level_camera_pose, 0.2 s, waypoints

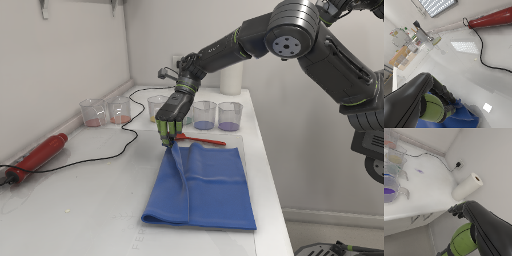R 380 147 951, 0 100 0, -61 0 79, 96, tips 15 -12 123, 21 106 124, 4 106 125, -13 107 122, -28 104 102. L -66 325 656, -3 100 -6, 53 6 85, 0, tips 14 -36 125, 23 -50 126, 4 -50 127, -10 -43 56, -22 -42 51. Camera 1281, 0 40 92, 100 0 0
R595537488500600500439500579096t500500500i500500500m500500500r500500500l500500500 L483581414497600494553506585000t500500500i500500500m500500500r500500500l500500500

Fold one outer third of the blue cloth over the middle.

L487581416493599490563512576000t503478492i498511496m502510494
